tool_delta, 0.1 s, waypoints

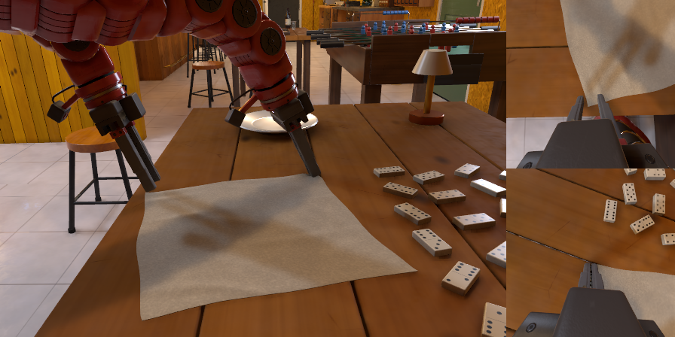R 95 274 654, 40 91 8, 23 -2 -97, 2. L -176 260 597, 34 94 -1, 3 -2 -100, 26. Camera 289, -1 38 92, 100 3 0

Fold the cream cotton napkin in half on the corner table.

R499500502500500500501 L500496506500500501500
